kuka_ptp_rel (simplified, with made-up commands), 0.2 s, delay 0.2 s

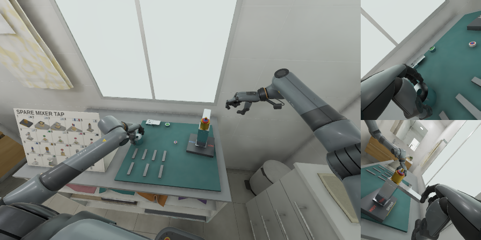R joints 69 41 -44 53 120 -77 -68, 694 -119 208, 2 34 -94, 7 94 34, 26, tips 17 17 108, 27 75 109, 6 43 75, -13 40 67. L joints -11 58 -6 121 37 -59 30, 500 378 53, 0 0 -100, -100 1 0, 63, tips 17 -7 124, 27 -86 125, 6 -87 125, -13 -41 66. Torso joints 646. Base. Head 15 43. Camera 131 21 606, 71 19 -68, 26 -97 0

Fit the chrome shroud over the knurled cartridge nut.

R: GRIP(25.4)
L: GRIP(50.1)
L: SET_thumb({thumb_x 0.0, thumb_y -1.1, thumb_z 0.0})
L: SET_index({index_x -0.2, index_y 2.3, index_z 0.0})
L: SET_middle({middle_x 0.0, middle_y 2.3, middle_z 0.0})
